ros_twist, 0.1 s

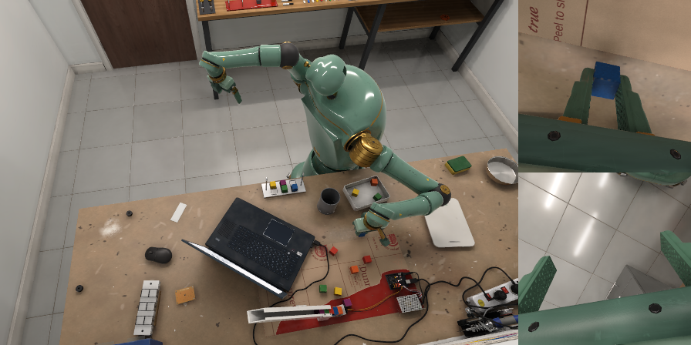R 505 -266 1023, -28 0 -96, -41 91 12, 110. L 252 469 808, -2 -8 -100, 96 -28 0, 24. Base. Camera 839 718 2036, -23 -47 -85, -90 44 0

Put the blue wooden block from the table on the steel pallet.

right_twist: {linear: {x: 0.000, y: 0.000, z: 0.000}, angular: {x: 0.00, y: 0.00, z: 0.00}}
right_gripper: {position: 0.110}
left_twist: {linear: {x: -0.006, y: -0.003, z: 0.086}, angular: {x: 0.00, y: 0.00, z: 0.00}}
left_gripper: {position: 0.014}
cmd_vel: {linear: {x: 0.000, y: 0.000}, angular: {z: 0.00}}
